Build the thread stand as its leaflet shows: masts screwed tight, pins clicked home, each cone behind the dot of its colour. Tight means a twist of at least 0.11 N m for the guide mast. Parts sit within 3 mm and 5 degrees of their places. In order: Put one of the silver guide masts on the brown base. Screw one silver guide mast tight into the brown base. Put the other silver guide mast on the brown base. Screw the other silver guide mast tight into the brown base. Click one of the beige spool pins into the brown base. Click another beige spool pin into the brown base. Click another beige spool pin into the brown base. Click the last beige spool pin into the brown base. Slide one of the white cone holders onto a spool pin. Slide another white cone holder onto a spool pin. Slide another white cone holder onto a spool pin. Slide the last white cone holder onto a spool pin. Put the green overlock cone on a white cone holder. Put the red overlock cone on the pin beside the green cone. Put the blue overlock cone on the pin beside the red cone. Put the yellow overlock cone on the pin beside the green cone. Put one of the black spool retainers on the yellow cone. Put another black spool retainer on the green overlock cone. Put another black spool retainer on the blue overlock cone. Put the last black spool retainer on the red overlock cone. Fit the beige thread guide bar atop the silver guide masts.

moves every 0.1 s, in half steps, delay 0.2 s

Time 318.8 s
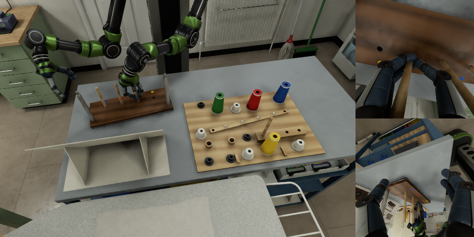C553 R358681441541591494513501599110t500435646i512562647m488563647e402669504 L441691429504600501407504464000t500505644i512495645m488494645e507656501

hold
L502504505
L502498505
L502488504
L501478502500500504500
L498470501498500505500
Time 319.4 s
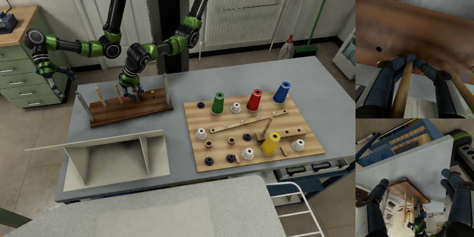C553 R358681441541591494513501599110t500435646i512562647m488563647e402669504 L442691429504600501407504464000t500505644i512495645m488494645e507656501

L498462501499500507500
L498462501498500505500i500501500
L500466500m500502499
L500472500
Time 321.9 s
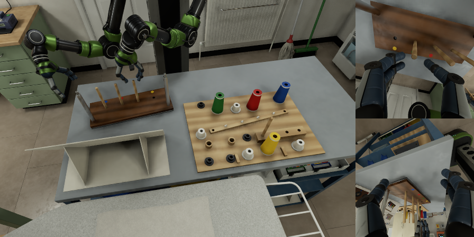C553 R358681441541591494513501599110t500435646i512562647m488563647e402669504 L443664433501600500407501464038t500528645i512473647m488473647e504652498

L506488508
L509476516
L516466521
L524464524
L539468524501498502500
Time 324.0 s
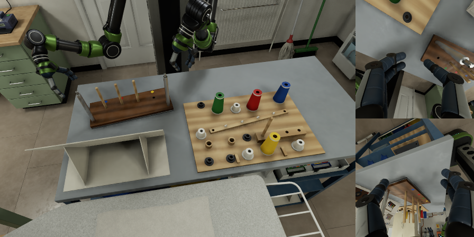C553 R358681441541591494513501599110t500435646i512562647m488563647e402669504 L506652435500600501416500445037t500527645i512474647m488473647e534662497

L608484438500486500500i500501500m500501500
L603490433500488500500
L601494427499488498500
L599498422499490498500
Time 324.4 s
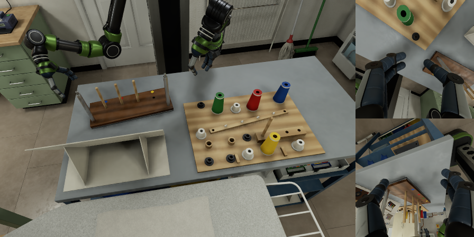C553 R358681441541591494513501599110t500435646i512562647m488563647e402669504 L526649423500600501422500438036t500527645i512474647m488474647e542658491

L599498422497490499500m500501500
L599498422497492499500t500499500
L599498422498492501500
L598496420498492501500
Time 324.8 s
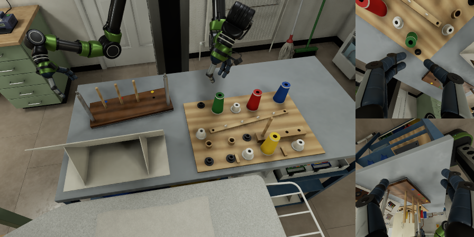C553 R358681441541591494513501599110t500435646i512562647m488563647e402669504 L542649410500600501426501433035t500527645i512475647m488475647e550652484

L598494420498490501500i500501500
L600492419497490499500
L602494420499492498500
L602498420499494498500
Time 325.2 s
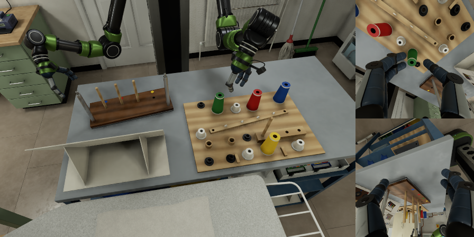C553 R358681441541591494513501599110t500435646i512562647m488563647e402669504 L556649398499600501429500430034t500526645i512475647m488475647e559643477

L597502418
L591508419497496499500
L584516420
L568536436
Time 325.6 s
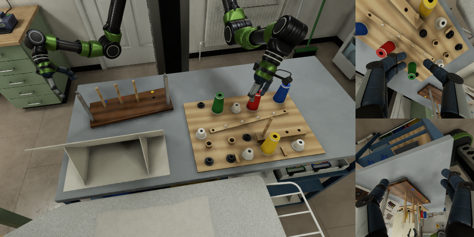C553 R358681441541591494513501599110t500435646i512562647m488563647e402669504 L575649383500600502431501427034t500526645i512475647m488475647e567630470

L549560453
L526582475
L513596490
L504596498
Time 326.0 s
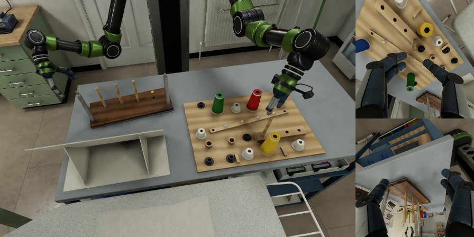C553 R358681441541591494513501599110t500435646i512562647m488563647e402669504 L584655374500600502432501427034t500526645i512475647m488475647e571619466

L500590504
L497576503
L497568503
L498556501
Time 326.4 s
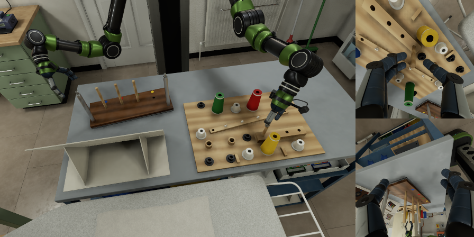C553 R358681441541591494513501599110t500435646i512562647m488563647e402669504 L584672373500600501432501427034t500526645i512475647m488475647e571623468

L499546503
L499530503
hold
hold
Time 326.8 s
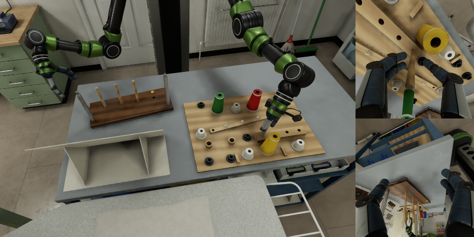C553 R358681441541591494513501599110t500435646i512562647m488563647e402669504 L584680372500600501432501427034t500526645i512475647m488475647e570624468

hold
hold
Lt500496500i500504500m500505500
L504498505i500505500
Lt500496500i500505500m500505500
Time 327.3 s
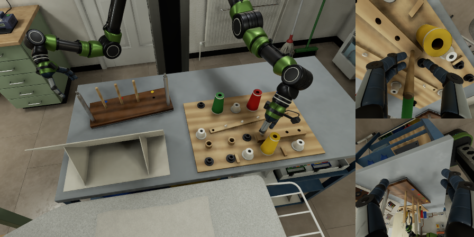C553 R358681441541591494513501599110t500435646i512562647m488563647e402669504 L584682372500600501432501427033t500526645i512476647m488476647e570624468

Lt500496500i500505500m500505500
Lt500496500
Lt500499500i500502500m500502500
Lt500496499i500504499m500504499
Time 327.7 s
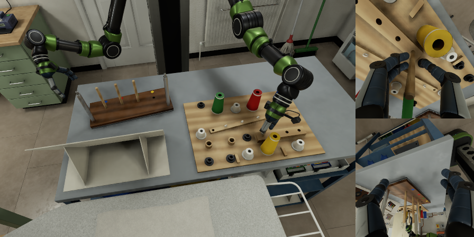C553 R358681441541591494513501599110t500435646i512562647m488563647e402669504 L584682372500600501432501427018t500519645i512484646m488484646e571624468

Lt500499500i500501500m500501500
Lt500497499i500503499m500503499
Lt500497500i500504500m500504500
hold
Lt500497501i500504501m500504501
Lt500497501i500504500m500504500
Lt500496501i500505500m500505500
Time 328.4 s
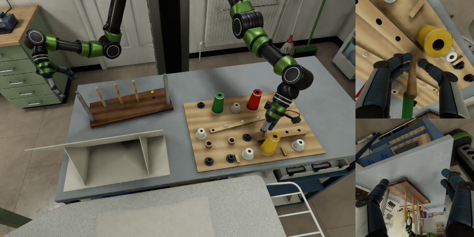C553 R358681441541591494513501599110t500435646i512562647m488563647e402669504 L584682372500600501432501427011t500515645i512488646m488488647e571624468

Lt500495500i500505500m500506500
Lt500495500i500505500m500505500
Lt500498499i500501499m500501499
Lt500496498i500503498m500503498
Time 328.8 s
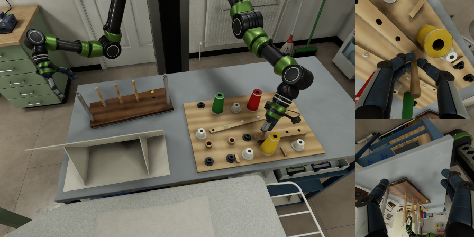C553 R358681441541591494513501599110t500435646i512562647m488563647e402669504 L584682372500600501432501427002t500511646i512492647m488493647e571624468

hold
Lt500495498i500504499m500504499
hold
hold
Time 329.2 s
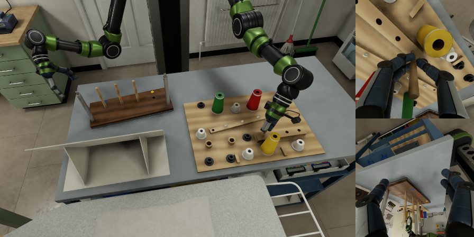C553 R358681441541591494513501599110t500435646i512562647m488563647e402669504 L584682372500600501432501427001t500510645i512493646m488492646e571624468

hold
hold
L501498506
hold
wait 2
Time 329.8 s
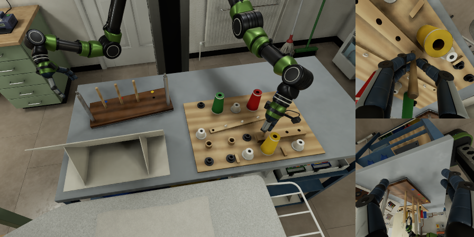C553 R358681441541591494513501599110t500435646i512562647m488563647e402669504 L584682373500600501432501427000t500510645i512493647m488493647e570624468

hold
L502496504
L502492504
L502484504
L502478504
L502472504
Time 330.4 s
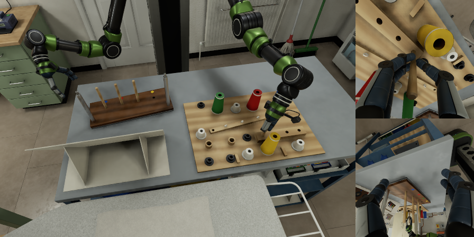C553 R358681441541591494513501599110t500435646i512562647m488563647e402669504 L584681373500600501432501427000t500510645i512493647m488493647e570624468

L502466504
L502458504
L502454504
L498448505
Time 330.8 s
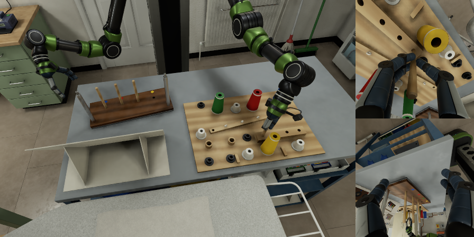C553 R358681441541591494513501599110t500435646i512562647m488563647e402669504 L584676373500600501432501427000t500510645i512493647m488493647e571624468

L493442510500502500500
L482436519
L473432532500504500500
L459428550501506502500
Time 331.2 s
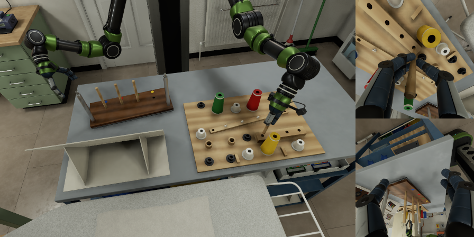C553 R358681441541591494513501599110t500435646i512562647m488563647e402669504 L583667374500600500431500427000t500510645i512493647m488493647e570625468

L447422562501508502500
L438426570500510500500
L431434575500510500500
L424454579499510498500
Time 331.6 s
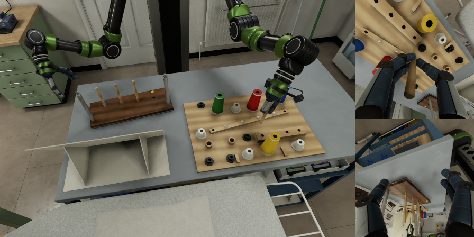C553 R358681441541591494513501599110t500435646i512562647m488563647e402669504 L575655382500600500428500430000t500510645i512493647m488493647e567632472

L416470580499510498500
L409486581497510497500
L408494582496510495500
L404500583496510495500
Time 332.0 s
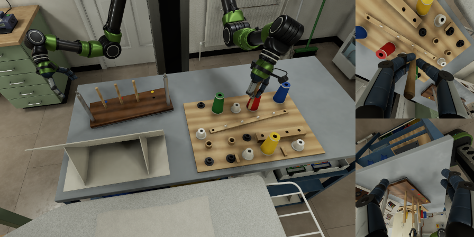C553 R358681441541591494513501599110t500435646i512562647m488563647e402669504 L564648393501600498425500434000t500510645i512493647m488493647e560642477

L402502584496510495500
L401502582496512495500
L402504580494512496500
L401504578494512496500
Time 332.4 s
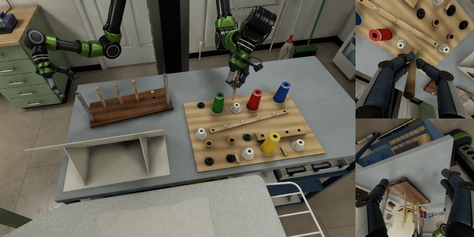C553 R358681441541591494513501599110t500435646i512562647m488563647e402669504 L548648406504600495421500438000t500510645i512493647m488493647e551652484

L402506580494510496500
L404506579497512497500
L406508578497512497500
L408512577499514498500
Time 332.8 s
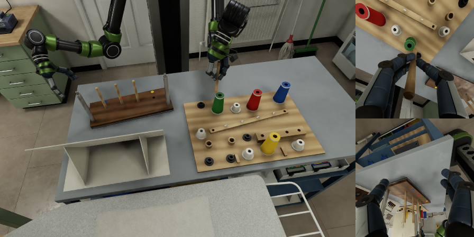C553 R358681441541591494513501599110t500435646i512562647m488563647e402669504 L531649418507599490418500443000t500510645i512493647m488493647e543659492

L408514577502516499500
L408516577503518501500
L406516578503518503500
L408516577503518503500
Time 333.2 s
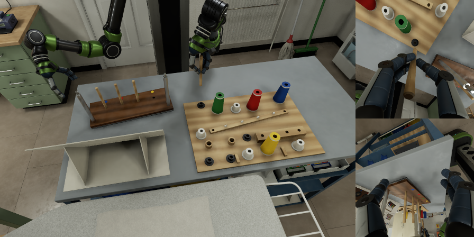C553 R358681441541591494513501599110t500435646i512562647m488563647e402669504 L515651431507599489413501450000t500510645i512493647m488493647e535664499

L407516575503518503500
L406520565505516502500
L402524551506516504500
L397530525509514505500
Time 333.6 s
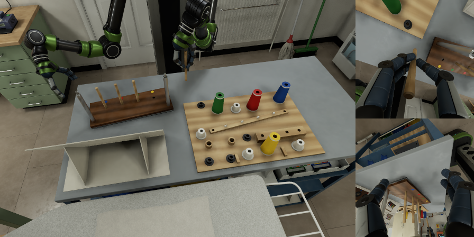C553 R358681441541591494513501599110t500435646i512562647m488563647e402669504 L499654443505599490409501460000t500510645i512493647m488493647e529667506

L392534503511512504500
L390536484511510506500
L393538478511508506500
L409542474509506505500
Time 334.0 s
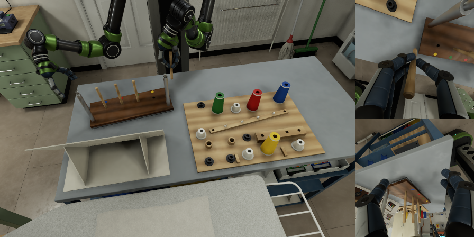C553 R358681441541591494513501599110t500435646i512562647m488563647e402669504 L480660446503600496405501468000t500510645i512493647m488493647e523666508

L427544470506506504500
L451546465
L468546464
L482542464
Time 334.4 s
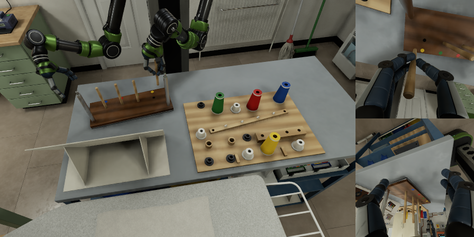C553 R358681441541591494513501599110t500435646i512562647m488563647e402669504 L467666442501600500404501471000t500510645i512493647m488493647e518663505

L489536470
L495528480
L498522492
L502514499
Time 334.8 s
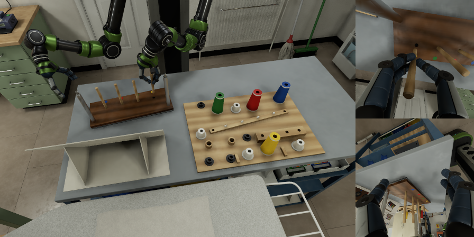C553 R358681441541591494513501599110t500435646i512562647m488563647e402669504 L463674435501600501404501471000t500510645i512493647m488493647e518663504

hold
L502502504
hold
hold
